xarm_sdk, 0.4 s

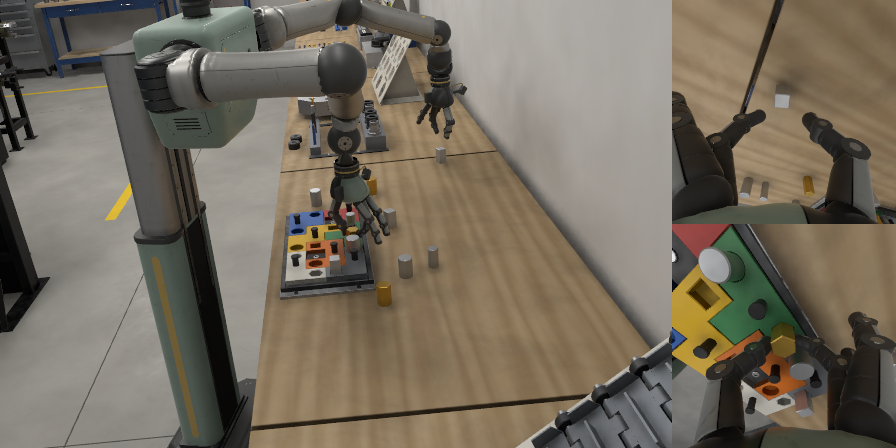R 365 -8 60, 0 0 -100, 96 -28 0, 20, tips 0 -20 144, 23 78 145, 0 18 146, -23 78 145. L 538 609 105, 0 0 -100, 57 -82 0, 42, tips 0 31 145, 23 -103 129, 0 -29 146, -23 -103 129. Base. Camera 694 -1444 772, -23 88 -42, 97 21 -9
right.set_servo_cartesian([365.2, -8.4, 60.4, 179.8, 0.0, 74.0])
right.set_gripper_position(136)
right.move_thumb(0.0, -20.4, 144.1)
right.move_index(23.0, 78.0, 145.1)
right.move_middle(0.0, 17.5, 145.8)
right.move_ring(-23.0, 77.7, 144.9)
left.set_servo_cartesian([537.6, 609.3, 104.9, -179.9, 0.3, 34.7])
left.set_gripper_position(284)
left.move_thumb(0.0, 30.8, 144.7)
left.move_index(23.0, -102.7, 129.1)
left.move_middle(0.0, -29.1, 146.3)
left.move_ring(-23.0, -102.7, 128.9)
base.move(0.0, 0.0, 0.0)

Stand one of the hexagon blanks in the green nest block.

right.set_servo_cartesian([365.1, -7.6, 59.8, 179.8, 0.0, 74.0])
right.set_gripper_position(125)
right.move_thumb(0.0, -21.5, 144.2)
right.move_index(23.0, 77.9, 145.2)
right.move_middle(0.0, 17.6, 146.8)
right.move_ring(-23.0, 78.3, 144.7)
left.set_servo_cartesian([537.3, 609.3, 105.2, -179.9, 0.2, 34.7])
left.set_gripper_position(286)
left.move_thumb(0.0, 31.5, 144.5)
left.move_index(23.0, -102.6, 129.2)
left.move_middle(0.0, -29.6, 146.4)
left.move_ring(-23.0, -102.8, 128.8)
base.move(-0.1, -0.1, 0.0)
